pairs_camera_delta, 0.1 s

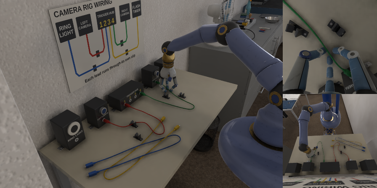R 155 -28 1260, 5 84 54, -86 -23 45, 19, tips 0 -18 147, 15 9 146, -14 8 146. Base. Camera 1456, -5 -84 -54

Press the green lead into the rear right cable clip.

position x=+0 y=+0 z=+0 grip=-8 thumb thumb_x=+0 thumb_y=+4 thumb_z=+0 index index_x=-4 index_y=-3 index_z=-1 middle middle_x=+4 middle_y=-2 middle_z=-1 | base forward=+0 left=+0 turn_left=+0.0
